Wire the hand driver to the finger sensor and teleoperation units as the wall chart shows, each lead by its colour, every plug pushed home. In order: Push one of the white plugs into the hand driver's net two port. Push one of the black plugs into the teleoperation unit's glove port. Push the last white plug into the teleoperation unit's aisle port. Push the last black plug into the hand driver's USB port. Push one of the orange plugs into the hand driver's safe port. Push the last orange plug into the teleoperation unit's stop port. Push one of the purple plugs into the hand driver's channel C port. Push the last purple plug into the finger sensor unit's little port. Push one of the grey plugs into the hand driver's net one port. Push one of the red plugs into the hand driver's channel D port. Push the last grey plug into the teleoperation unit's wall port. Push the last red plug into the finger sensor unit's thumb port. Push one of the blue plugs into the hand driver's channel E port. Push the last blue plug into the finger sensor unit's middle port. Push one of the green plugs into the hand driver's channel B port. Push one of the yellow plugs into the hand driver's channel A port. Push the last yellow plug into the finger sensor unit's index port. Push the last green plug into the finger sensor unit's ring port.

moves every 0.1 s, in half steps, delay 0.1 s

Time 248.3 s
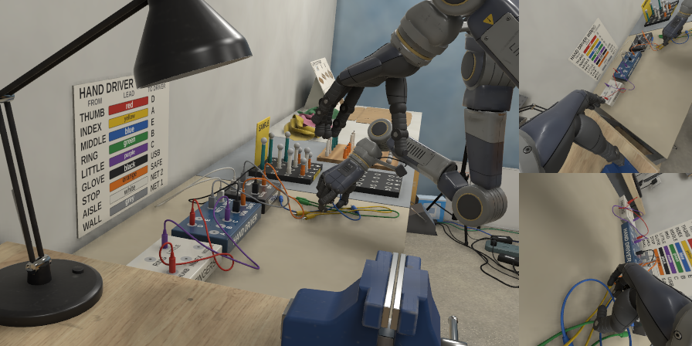C516 R555621591476594525427500431025t517519606i517574607m507544574r490540566l479539560e631596545 L541541446495600498569502428096t515512623i521394624m504394625r487393622l472396602e603540387

R502498500
Ri500495500
Rt500501500i500495500
Rt500501500i500495500
Rt501503500i501495500
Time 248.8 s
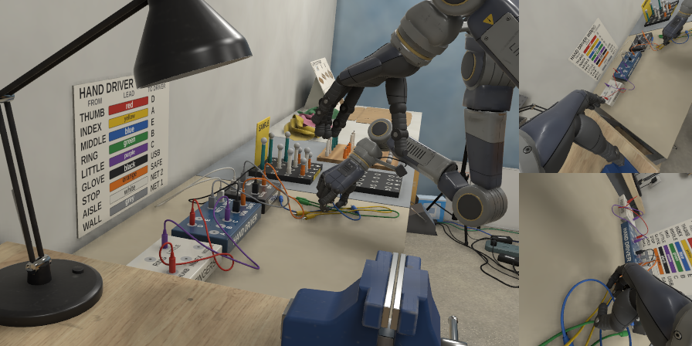C516 R555621591477594525427500432017t516523606i517566608m507544574r490540566l479539560e631595545 L541541446495600498569502428096t515512623i521394624m504394625r487393622l472396602e603539387

Rt501504500i501495500
Rt501504500i501495500
Rt500504500i500495500
Rt500504500i500495500
Rt500504500i500495500
